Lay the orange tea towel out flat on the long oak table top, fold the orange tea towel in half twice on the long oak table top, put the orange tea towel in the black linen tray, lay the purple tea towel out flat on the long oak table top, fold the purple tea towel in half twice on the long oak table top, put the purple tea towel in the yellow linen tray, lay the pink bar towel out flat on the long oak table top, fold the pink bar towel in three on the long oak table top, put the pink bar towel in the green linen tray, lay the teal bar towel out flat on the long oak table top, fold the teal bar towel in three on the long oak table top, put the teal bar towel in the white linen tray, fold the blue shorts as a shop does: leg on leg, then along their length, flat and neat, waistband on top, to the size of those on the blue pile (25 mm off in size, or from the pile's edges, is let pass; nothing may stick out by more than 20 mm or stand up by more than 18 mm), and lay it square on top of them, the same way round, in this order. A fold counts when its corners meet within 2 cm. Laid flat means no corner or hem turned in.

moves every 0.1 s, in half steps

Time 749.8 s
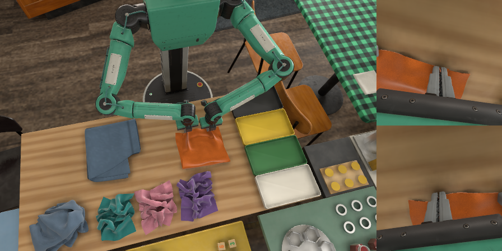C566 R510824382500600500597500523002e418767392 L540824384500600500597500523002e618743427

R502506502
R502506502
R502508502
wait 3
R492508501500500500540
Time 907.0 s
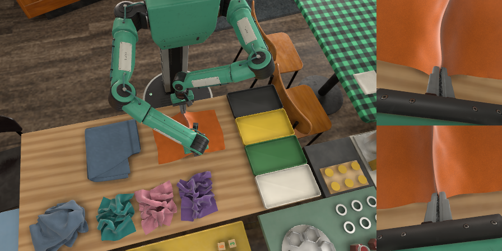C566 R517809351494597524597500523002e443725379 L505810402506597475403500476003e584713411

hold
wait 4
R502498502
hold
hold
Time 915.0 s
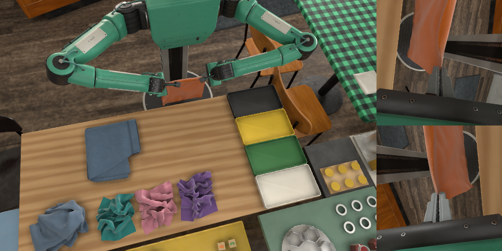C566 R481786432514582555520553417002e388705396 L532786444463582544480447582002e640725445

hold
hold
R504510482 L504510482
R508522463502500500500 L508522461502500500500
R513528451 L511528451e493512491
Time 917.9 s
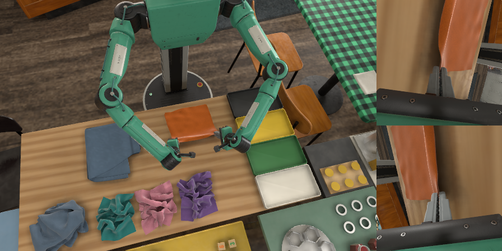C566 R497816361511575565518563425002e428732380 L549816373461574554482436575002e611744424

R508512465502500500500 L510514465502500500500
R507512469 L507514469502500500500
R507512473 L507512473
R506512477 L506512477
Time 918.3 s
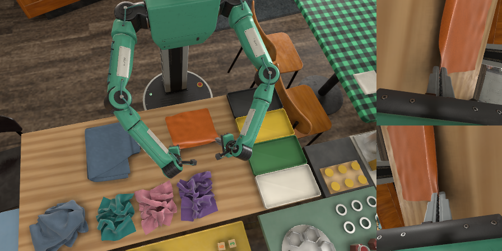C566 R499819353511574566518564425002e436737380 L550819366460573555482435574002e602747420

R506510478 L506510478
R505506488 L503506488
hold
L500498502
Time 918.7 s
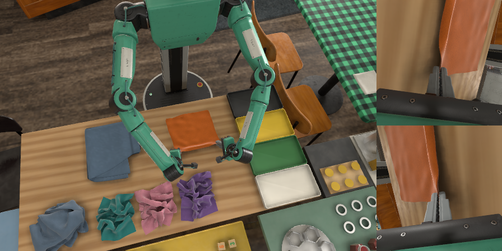C566 R500821351511574566518564425002e440739381 L551821363461574555482435574002e597748418

hold
hold
R500498502500500500515 L500498504500500500514
R500498502500500500513
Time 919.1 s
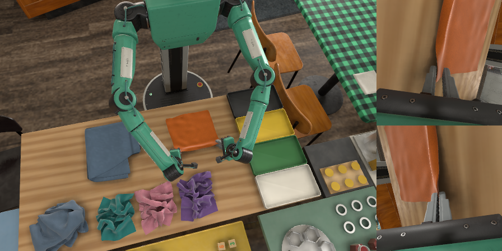C566 R500821351511574566518564425013e440739381 L551821363461574555482435574017e597748418

hold
hold
R500498504
hold
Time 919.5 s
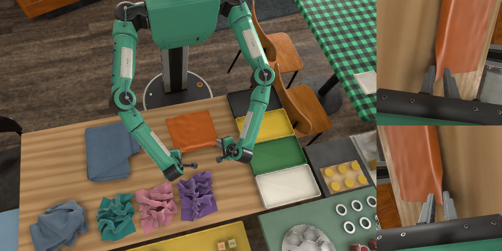C566 R500821351511574566518564425015e440739381 L551821363461574555482435574016e597748418

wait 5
R500496504
hold
hold
hold
R501498494 L502498496
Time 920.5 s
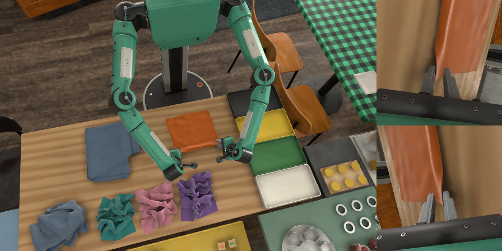C566 R500820351511574566518564425015e440739380 L551821363461574555482435574016e597748418

R503496486 L503496488
R506496484 L504496484
R506496484 L504496484
R504496482 L506496484
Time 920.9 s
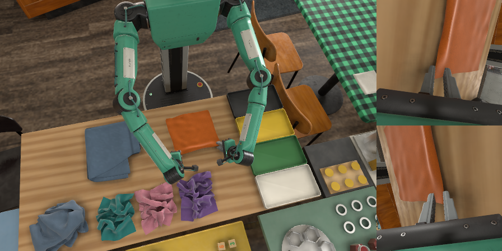C566 R501820347511574566518564425015e445741381 L552821360460574555482435574016e591749416

R504494482 L506494484498500500500
R506488480494500499500 L506486480494500499500
R507480475490500499500 L507478475490500497500
R507474471488500497500 L507474473488500497500
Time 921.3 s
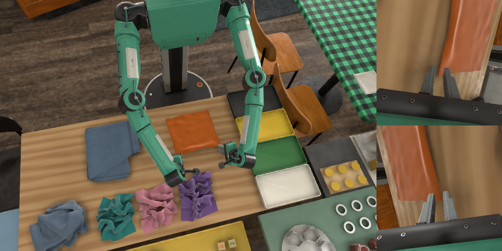C566 R502818342512576564518561423015e450741381 L553818354461576552482438576016e586747414

R507474475488500497500 L507474475488500497500
R501472490484500496500e481464492 L503472490484500494500
R497470510480500496500 L499470510480500494500
R494466522478500496500 L498464522478500496500
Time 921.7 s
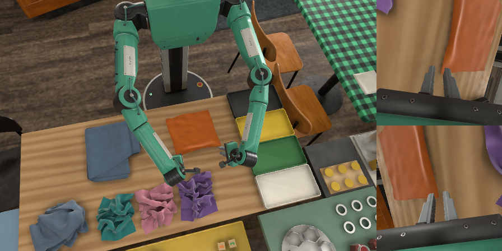C566 R503813339514583555520552417015e444732380 L553813351464583543480448583016e594741415

R496460524475500493500 L493460525474500495500
R494454523473500493500 L493454525473500493500e579450530
R491452525471500493500 L493452527471500493500e571448529
R491454531471500491500 L493456531471500493500e563452532
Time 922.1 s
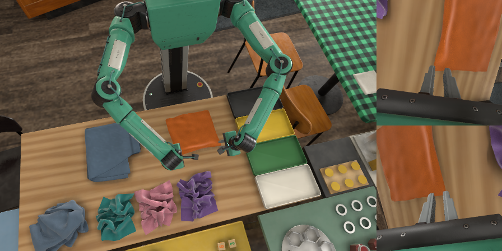C566 R501804343517591537522533408015e426718380 L552804356468591526478466592016e612730422

R487470555477500494500 L489470551474500495500
R482486583480500494500 L485486575480500496500
R477498594482500494500 L481496591482500496500
R475496592482500496500e446462523 L479494592482500496500
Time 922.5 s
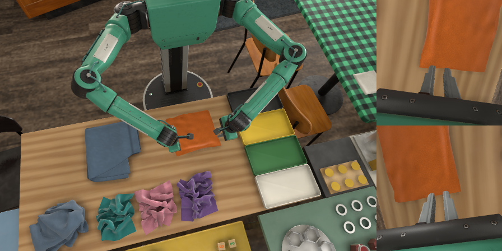C566 R498800358522595521523516404015e410708385 L549800370472595510477484596016e626723431

R477498592482500496500e458462522 L477496594484500496500
R479498592484500496500e454482522 L479496592484500496500
R479496592484500496500e450500521 L481496593482500496500
R477494590482500496500e447512523 L479496590482500496500
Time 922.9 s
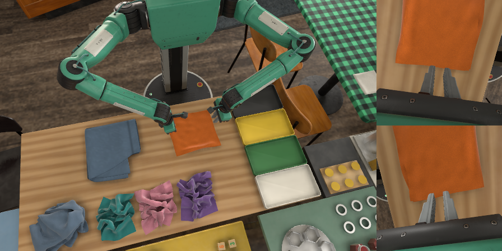C566 R493800378524597508523503403015e399703390 L545800390475597497477497597016e634719438

R477492592482500494500e449518523 L477496594482500496500e516486518
R479492586484500494500e462514518 L477494588484500496500
R487494553490500497500 L487494555
L496500522498500500500
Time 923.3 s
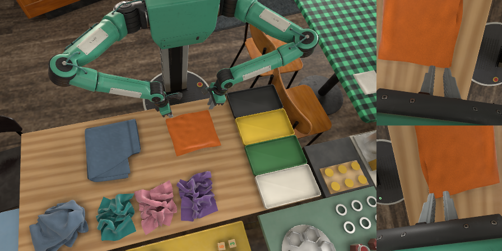C566 R489799394528596497523491403015e390705394 L540799406477596486477509597016e637716441

hold
R502500500
hold
hold
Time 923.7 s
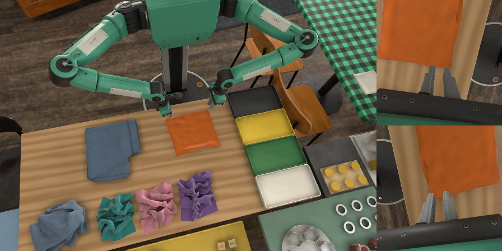C566 R489799394528596498523491403015e390705394 L540799406477596486477508597016e637717441

hold
R500500502
hold
hold
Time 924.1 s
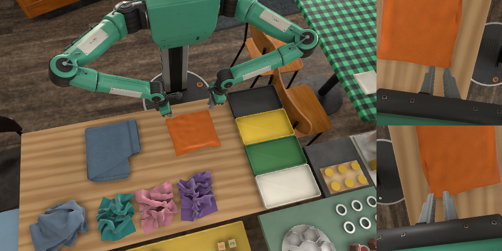C566 R489799394528596498523491403015e390705394 L540799406477596486477508597016e637717441

hold
R500498504500500500534 L500498504500500500533
hold
R500498502
hold
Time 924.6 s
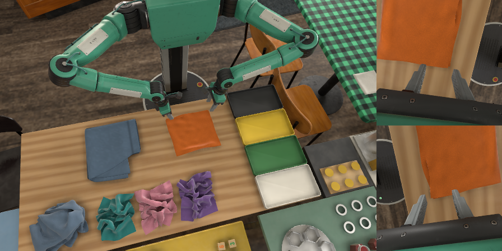C566 R489799395528596498523491403049e390705394 L540799407477596486477508597049e637717441

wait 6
R500498500
hold
hold
hold
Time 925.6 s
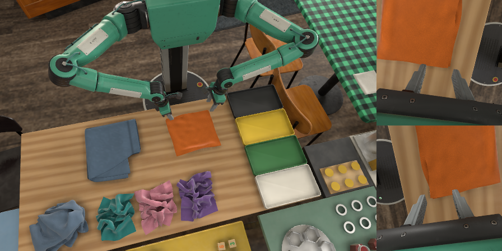C566 R489799394528596498523491403049e390705394 L540799407477596486477508597049e637717441

R511502487502486500503 L494502503500486502503
R521506470504470500500 L485506507500472504500
R526508464504464498500 L481508508501466506495
R524508464504466498500 L481508508501464506500
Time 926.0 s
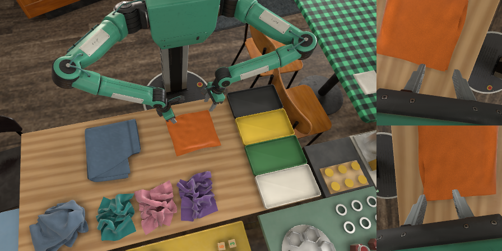C566 R493800389528596505539493408049e394706392 L538800407477596483461507592048e636720440

R523508466506466501503 L479506510500464504500
R526506464506464501503 L479504510500466504500
R526506464504464498495 L481506508501466506500e485520486
R524506464504464498500e538520482 L483506506501466506500e487520489
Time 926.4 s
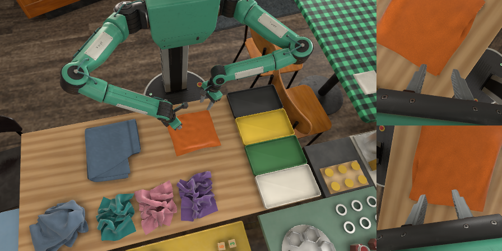C566 R498802381525596516562497421047e401710388 L534802409478595478438504578048e633724438

R521506466504464498500e542518482 L483506508499466506500e487524489
R521506466504466498500 L483506508499466506500
R519506466504466500500 L483508510501466506500
R519504466504466500500 L483506508502466504500
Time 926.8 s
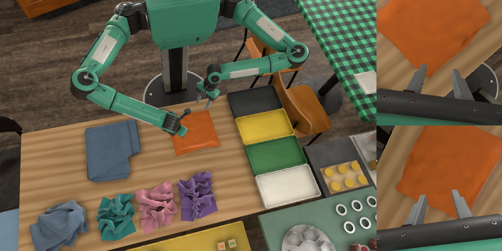C566 R502804373520595525580499440047e410714384 L530803410481594473420501560048e630730435

R525510474504464498500 L480512504500464502500
R530516483502464498500 L474518497498464500500
R532518485498464500500 L471520493500464500500
R532520483498464500500 L473518493500464500500e455530471
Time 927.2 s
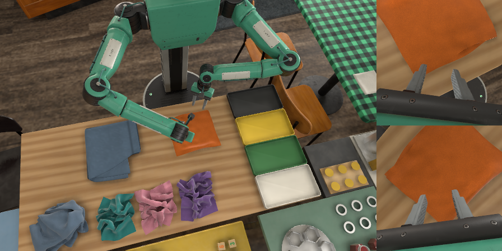C566 R508807368513594532593500464047e420720381 L525807410488594469407500536048e623738430

R532518483498464500500 L475516491498464500500e454528475
R532518485500464502500 L473518493500464500500e454532477
R532518485498464502500 L473518493500464500500e454534479
R531522487498464500500 L475520493500464500500e454536481
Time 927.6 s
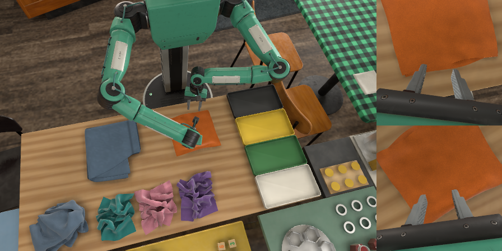C566 R515811364503594534600500490047e434724379 L519811408497594467400500510048e612745425

R532518483500464500500 L475516493498464500500e453532483
R532518483500464500500 L473516493498464500500
R532518483498464500500 L471518491500464500500
R527518487498466500500 L473518493500466500500
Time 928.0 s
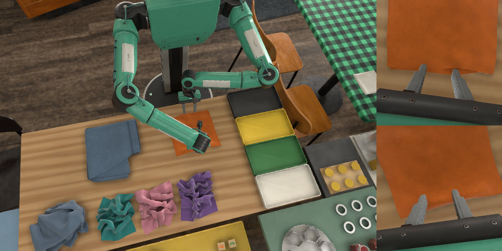C566 R522816360494594533598500517047e447729379 L513815406506594467402500483048e602752422

R517510494500478500500 L484510496500478500500
hold
R500498500498500500500 L500498502
hold
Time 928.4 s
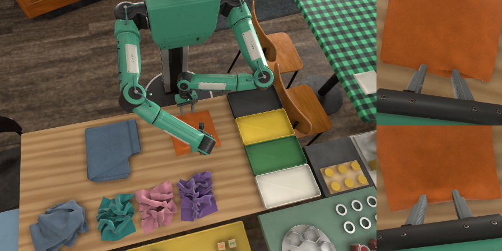C566 R524817359491594533596500527047e452731380 L512817405509594468404500473048e598755421

L500500502
R498506502 L500510502
R498516504 L500520500
R498522504 L498524500
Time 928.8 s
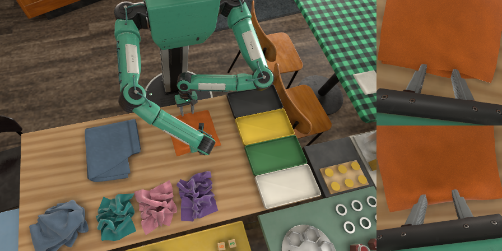C566 R524819359491594533596500527047e452732380 L511819405509594468404500473048e598756421

R500522504 L498522500
R500522504 L500522500
R500520504500498500500 L500520500
R500512502 L498512502500498500500
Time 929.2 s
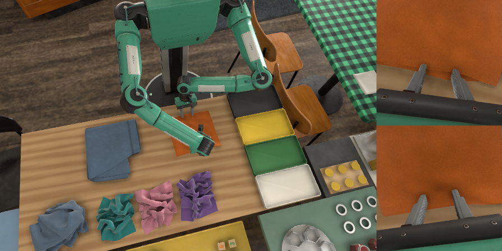C566 R524824359491594533596500527047e453734380 L511824404509594468404500473048e598758422

hold
hold
hold
R500508502500500500497 L500508502500500500497
hold
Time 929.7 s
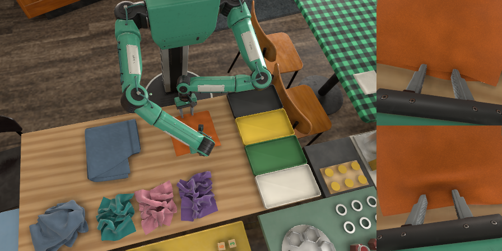C566 R524824359491594533596500527045e453735381 L511824405509594467404500472045e597759422

R500508502498500500497 L500508502500500500497
hold
R498508502500500500497 L502508502502500500497
hold
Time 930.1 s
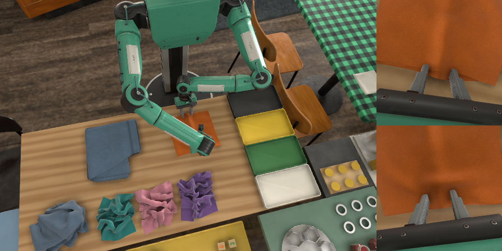C566 R524824359491594532596500527040e453735381 L511824405509594467404500473040e597759422

R498508502500500500497 L502508502502500500497
hold
R498508504500500500497 L500508502500500500497
hold
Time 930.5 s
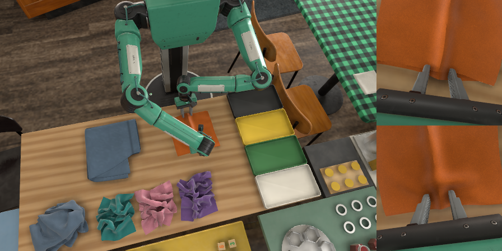C566 R524824359491594532596500527035e453735381 L511824404509594467404500473035e598759422

R500508502500500500497 L500508502500500500497
hold
R500508504500500500497 L502508502502500500497
hold
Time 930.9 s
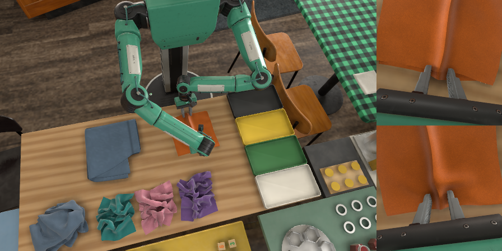C566 R524824359491594533596500527029e453735381 L511824404509594467404500473030e598759422

R498508502500500500497 L500508502502500500497
hold
R498508504500500500497 L502508502500500498497
hold
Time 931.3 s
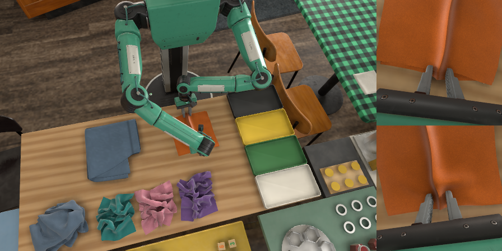C566 R524824359491594533596500527024e453735381 L511824404509594467404500473024e597759422

R500508502500500500497 L502508502500500500497
hold
R500508504500500500497 L502508502502500500497
hold
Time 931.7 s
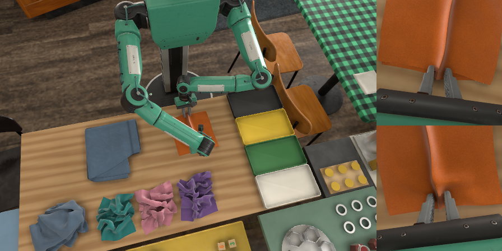C566 R524824359491594533596500527019e453735381 L511824404509594467404500473019e598759422

R498508502498500500497 L500508502502500500497
hold
R498508504500500500497 L502508502500500498497
hold
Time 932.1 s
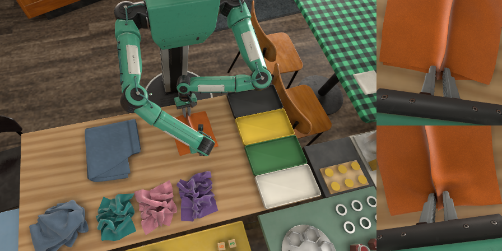C566 R524824359491594532596500527014e453735380 L511824404509594467404500473014e597759422

R498508502500500500497 L502508502502500500497
hold
R498508502500500502497 L502508502500500500497
Re510500503
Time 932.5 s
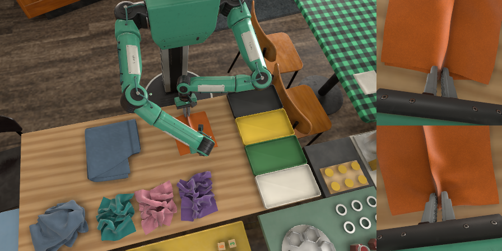C566 R524824359491594532596500527009e453735381 L511824404509594467404500473008e598759422

R498508502500500500497
L502508502502500498497
hold
hold
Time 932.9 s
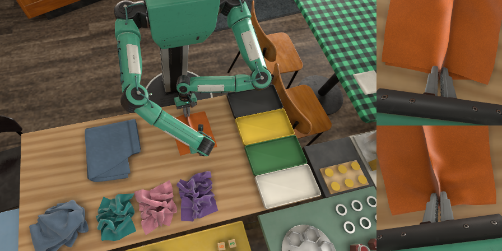C566 R524824359491594532596499527006e454734381 L511824404509594467404500473006e597758422

hold
R498508504500500502508
hold
R498508502500500500504 L502508502500500500497
hold
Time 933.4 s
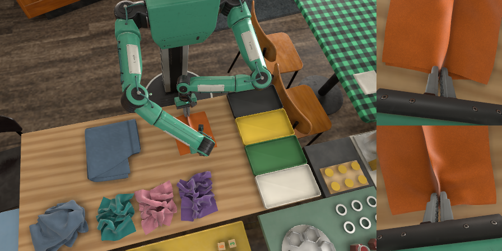C566 R524824359491594532596500527005e454734381 L511824404509594467404500473005e597758422

L502508502502500500504
hold
hold
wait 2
R498496502 L502496500
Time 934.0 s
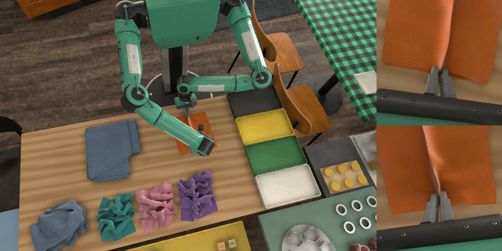C566 R524824359491594533596500527005e454734381 L511824405509594467404500473006e598758422

R498486502 L500484500
R498474502500500500504 L500474500
R500466504 L500470504
R500466504 L500472504
